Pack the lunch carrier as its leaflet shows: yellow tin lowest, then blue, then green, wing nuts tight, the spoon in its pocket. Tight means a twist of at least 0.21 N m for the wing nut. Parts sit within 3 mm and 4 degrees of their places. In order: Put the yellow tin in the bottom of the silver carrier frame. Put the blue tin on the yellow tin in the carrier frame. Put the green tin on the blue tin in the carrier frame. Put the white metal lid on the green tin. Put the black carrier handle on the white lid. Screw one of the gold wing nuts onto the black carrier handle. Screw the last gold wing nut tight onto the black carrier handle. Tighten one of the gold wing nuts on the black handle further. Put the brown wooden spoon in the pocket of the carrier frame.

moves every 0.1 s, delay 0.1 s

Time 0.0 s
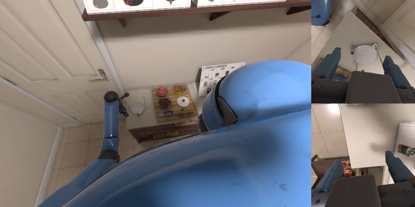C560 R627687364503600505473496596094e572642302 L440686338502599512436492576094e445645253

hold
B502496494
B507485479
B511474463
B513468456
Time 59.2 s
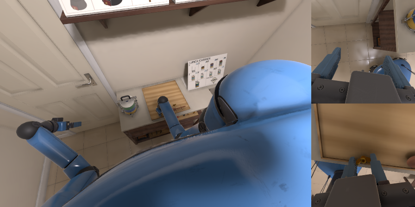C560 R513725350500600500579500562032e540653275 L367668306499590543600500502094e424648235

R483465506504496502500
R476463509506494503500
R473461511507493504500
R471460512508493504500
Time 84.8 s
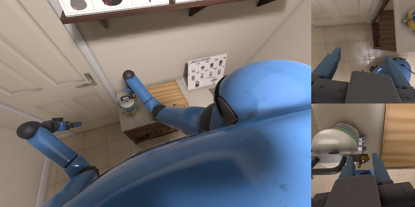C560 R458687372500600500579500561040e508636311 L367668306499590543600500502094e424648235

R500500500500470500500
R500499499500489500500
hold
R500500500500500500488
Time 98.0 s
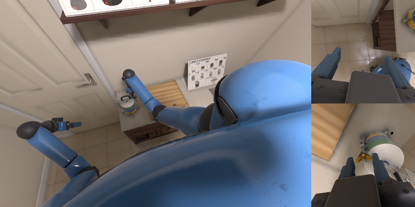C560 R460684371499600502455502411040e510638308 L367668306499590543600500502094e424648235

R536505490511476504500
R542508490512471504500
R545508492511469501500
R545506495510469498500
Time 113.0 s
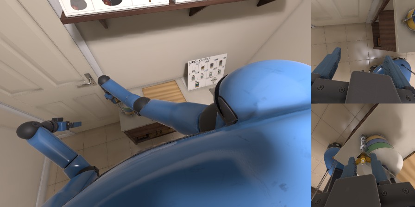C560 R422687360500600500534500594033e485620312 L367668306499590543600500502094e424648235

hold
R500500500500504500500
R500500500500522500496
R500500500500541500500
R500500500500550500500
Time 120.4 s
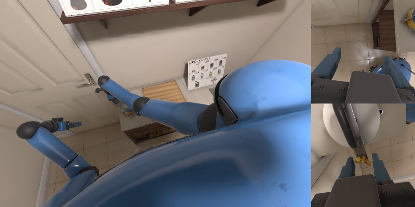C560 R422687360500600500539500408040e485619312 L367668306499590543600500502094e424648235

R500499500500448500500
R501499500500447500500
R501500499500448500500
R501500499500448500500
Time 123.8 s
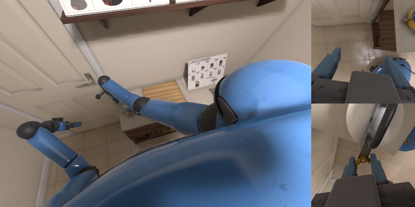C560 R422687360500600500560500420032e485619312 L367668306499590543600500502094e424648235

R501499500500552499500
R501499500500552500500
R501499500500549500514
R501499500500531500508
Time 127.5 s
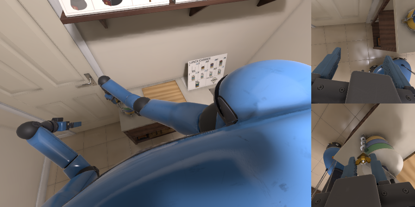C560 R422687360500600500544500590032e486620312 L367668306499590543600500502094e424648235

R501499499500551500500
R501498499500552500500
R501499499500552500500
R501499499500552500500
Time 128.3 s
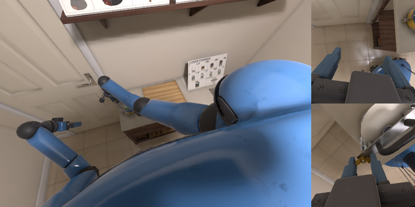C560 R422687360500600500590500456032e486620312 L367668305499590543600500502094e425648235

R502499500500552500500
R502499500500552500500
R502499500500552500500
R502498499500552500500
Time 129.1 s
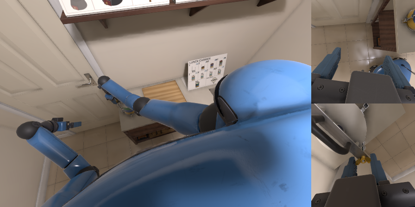C560 R422687360500600500469500405032e485620312 L367668306499590543600500502094e425648235

hold
R501498500500500500500
hold
R500500500500496500500
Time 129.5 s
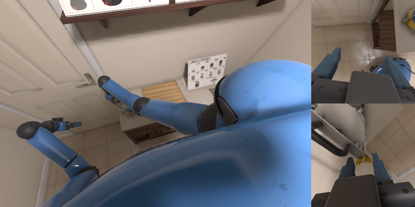C560 R422687360500600500468500405040e485620312 L367668306499590543600500502094e424648235

R500500500500478500500
R500500499500458500500
R500500499500450500500
R500500499500448500500
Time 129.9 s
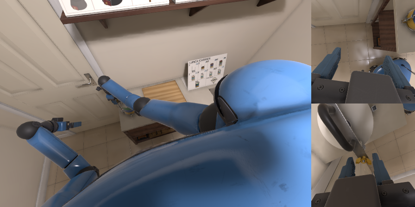C560 R422687360500600500520500402040e485620312 L367668306499590543600500502094e424648235

R501499500500448500500
R501499500500448500500
R500500500500448500500
R500500500500448500500
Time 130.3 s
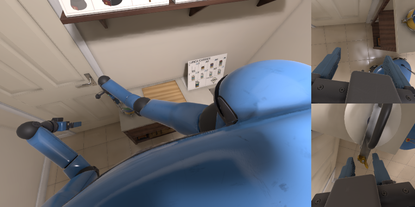C560 R422687360500600500583500445040e485620312 L367668306499590543600500502094e424648235

R500500500500447500500
R501500500500447500500
R501499499500448500500
R500499499500448500500
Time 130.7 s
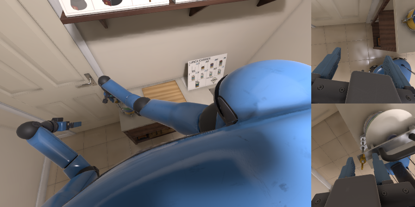C560 R422687360500600500598500521040e486620312 L367668306499590543600500502094e424648235

R500500500500448500500
R500500500500448500500
R500500500500448500500
R500499500500451500500
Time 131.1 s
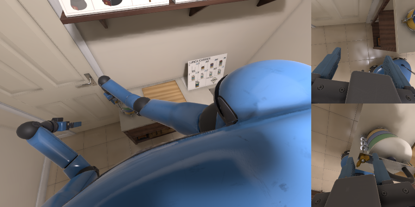C560 R422687360500600500553500585040e485620312 L367668306499590543600500502094e424648235

R501499500500470500500
R501499500501490500500
hold
R500500499500500500488
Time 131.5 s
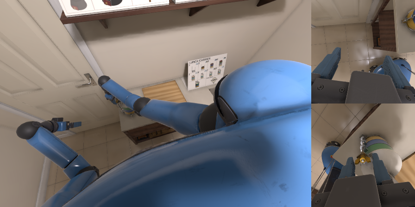C560 R422687360500600500529500596040e486620312 L367668306499590543600500502094e424648235

hold
R500500500
hold
hold
hold
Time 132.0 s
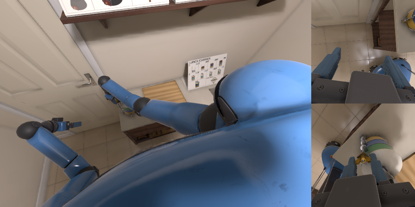C560 R422687360500600500529500596033e485620312 L367668306499590543600500502094e424648235

R500500500500504500500
R500500500500522500500
R500500500500541500500
R500500500500550500500
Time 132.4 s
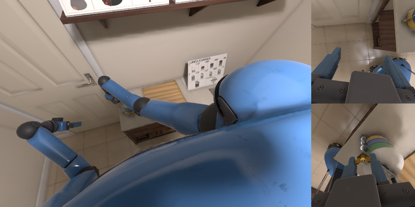C560 R422687360500600500550500587032e485620312 L367668306499590543600500502094e424648235

R500500500500552500500
R500500501500553500500
R500500501500552500500
R501500501500552500500
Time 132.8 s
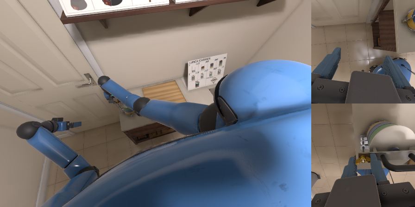C560 R422687360500600500597500526032e485620312 L367668306499590543600500502094e424648235

R501500501500553500500
R501500501500553500500
R501500501500552500500
R501500501500552500500
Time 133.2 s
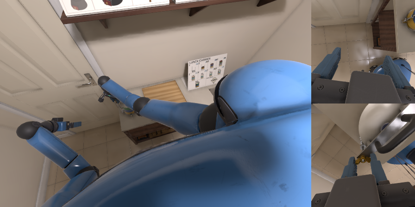C560 R422687360500600500586500449032e485619312 L367668306499590543600500502094e425648235

R502500501500552500500
R502500501500552500500
R502500501500553500500
R502500501500553499500
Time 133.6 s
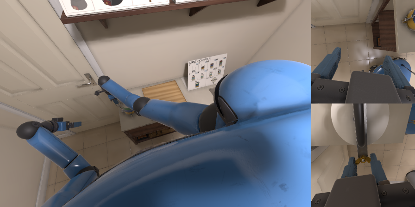C560 R422687360500600500524500403032e486620312 L367668306499590543600500502094e425648235

R502500500500549499515
R502500500500530500508
R502500500500510500500
hold
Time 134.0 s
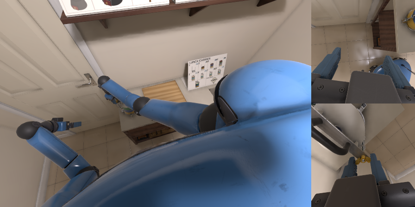C560 R421687360500600500468500405032e485619312 L367668306499590543600500502094e424648235

hold
hold
R500499500500497500500
R500499499500478500500
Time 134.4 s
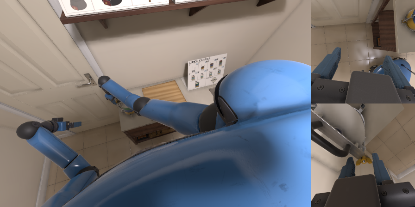C560 R422687360500600500469500405040e485620312 L367668306499590543600500502094e424648235

R500499499500458500500
R500500499500450500500
R500500500500449500500
R500500500500449500500
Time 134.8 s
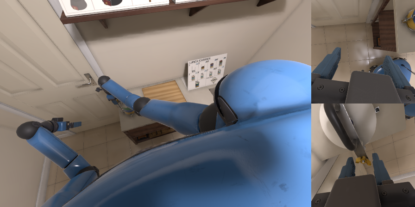C560 R422687360500600500529500404040e485620312 L367668306499590543600500502094e424648235

R500499500500448500500
R501499500500448500500
R501500500500448500500
R500500499500448500500
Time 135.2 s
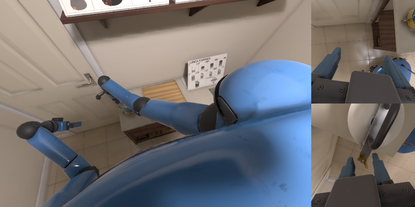C560 R422687360500600500588500453040e485620312 L367668306499590543600500502094e424648235

R500499499500449500500
R500499500500449500500
R501500500500448500500
R501500500500448500500
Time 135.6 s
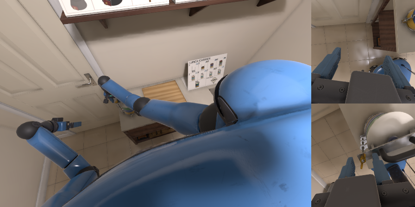C560 R422687360500600500596500528040e485620312 L367668306499590543600500502094e424648235

R501500500500448500500
R500500500500449500500
R500500500500452500488
R500499500500470500500
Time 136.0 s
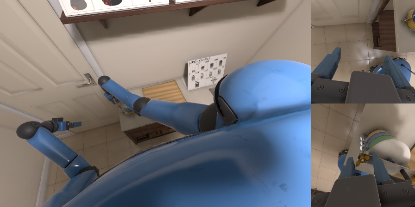C560 R422687360500600500548500588040e485620312 L367668306499590543600500502094e424648235

hold
hold
hold
hold
hold
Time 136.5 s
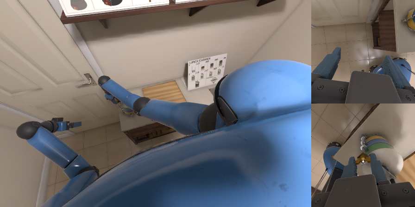C560 R422687360500600500532500595032e485620312 L367668306499590543600500502094e424648235

R500499500500522500500
R500500500500544500500
R500499500500551500500
R500499500500551500500
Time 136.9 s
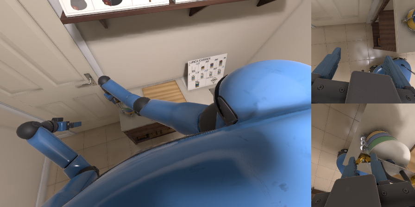C560 R422687360500600500575500566032e485620312 L367668306499590543600500502094e424648235

R500499500500551500500
R501499501500552500500
R501499501500552500500
R501499501500552500500
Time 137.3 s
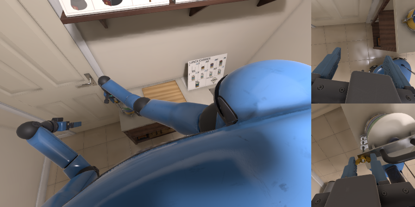C560 R422687360500600500600500494032e486620312 L367668306499590543600500502094e424648235

R501499501500552500500
R501499501500552500500
R501499501500552499500
R502500501500552499500
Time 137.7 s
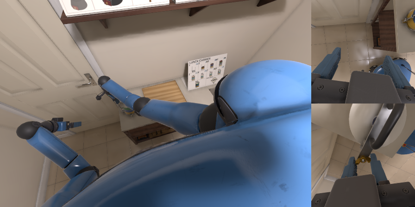C560 R422687360500600500566500425032e485619312 L367668306499590543600500502094e424648235

R502500501500552500500
R502500500500551500500
R502500500500552500500
R502500500500548499514
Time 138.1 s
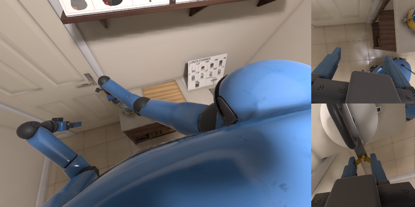C560 R422687360500600500494500400032e486620312 L367668306499590543600500502094e425648235

R502500500500530499508
hold
hold
R501499499500496500500
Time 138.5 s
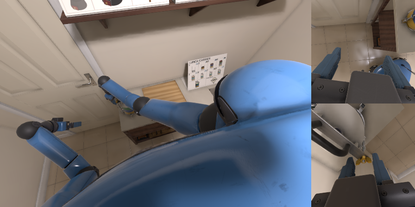C560 R422687360500600500468500405040e485619312 L367668306499590543600500502094e424648235

R501499499500478500500
R500500499500458500500
R500500500500448500500
R500500500500447500500
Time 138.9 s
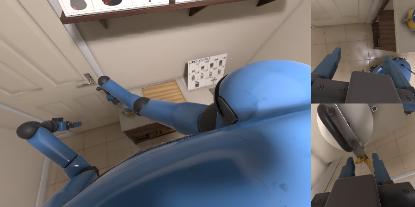C560 R422687360500600500521500402040e485620312 L367668306499590543600500502094e424648235

R500500500500447500500
R500500499500447500500
R500499499500447500500
R501499500500447500500
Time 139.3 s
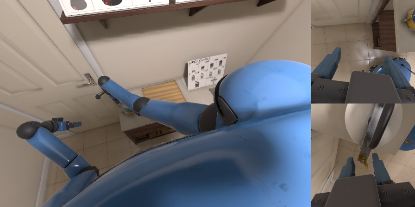C560 R422687360500600500585500447040e485620312 L367668306499590543600500502094e424648235

R501500500500447500500
R501500500500447500500
R500500500500446500500
R500500500500447500500
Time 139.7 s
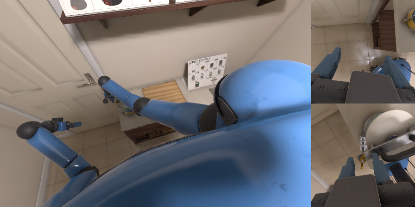C560 R422687360500600500597500525040e485620312 L367668306499590543600500502094e424648235

R500499500500447500500
R500499500500447500500
R501500500500447500500
R501500500500447500500
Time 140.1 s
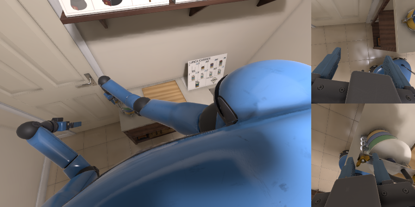C560 R422687360500600500549500587040e485620312 L367668306499590543600500502094e424648235

R500499500500447500500
R500499500500447500500
R500500500500447500500
R500500500500447500500
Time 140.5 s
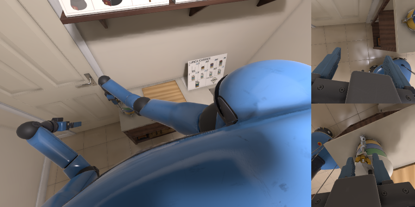C560 R422687360500600499471501596040e485619312 L367668306499590543600500502094e424648235

R500499500501447500500
R500500500501450500486
R500502499500469500500
R500502500
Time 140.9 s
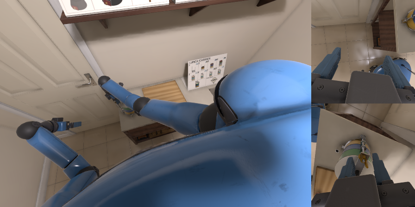C560 R422688360500600500418500557040e485619312 L367668306499590543600500502094e424648235

R500502500500499500500
R501501500500500500500
hold
R500499500500500500474
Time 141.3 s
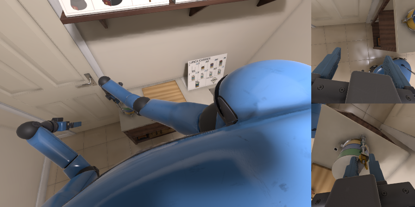C560 R422688360500600500417500556026e485619312 L367668306499590543600500502094e424648235

hold
hold
hold
R501499499500504500500
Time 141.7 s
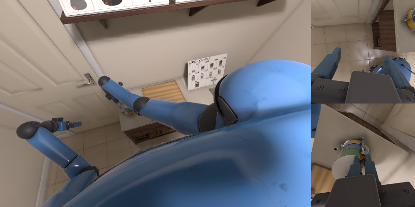C560 R422688360500600500417500556012e485619312 L367668306499590543600500502094e424648235

R501499499500522500500
R501500499500542500500
R500500499500552500500
R500500499500553500500
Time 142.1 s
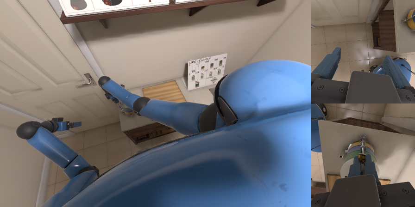C560 R422688360500600500457500590012e485619312 L367668306499590543600500502094e424648235

R500500500500553500500
R500500500500553500500
R500500500500554500500
R500500500500553500500
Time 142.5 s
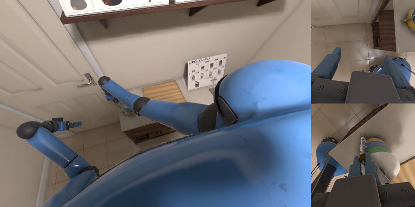C560 R422688360500600500536500593012e485620312 L367668306499590543600500502094e424648235

R500500500500553500500
R500500501500553500500
R500500501500553500500
R500500501500553500500
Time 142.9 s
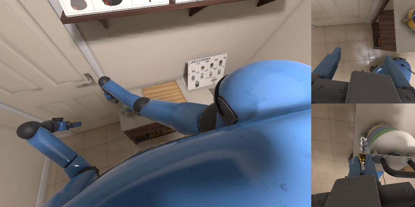C560 R422688360500600500592500539012e485620312 L367668306499590543600500502094e424648235

R500500501500554500500
R501499501500552500500
R501499501500539500500
R501500501500526500500
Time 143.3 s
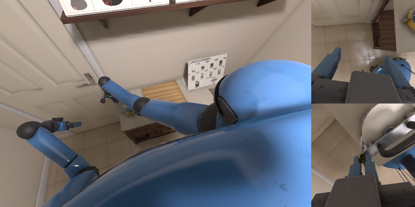C560 R422688360500600500595500469012e486620312 L367668306499590543600500502094e425648235

R501500501500521500500
R501499501500520500500
R501499501500520500500
R502499501500519500500
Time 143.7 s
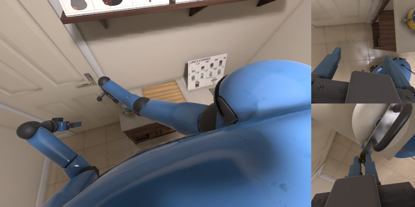C560 R422688360500600500581500441012e485620312 L367668306499590543600500502094e424648235

R502499501500519500500
R502499501500520500500
R502499501500520500500
R502500501500520500500
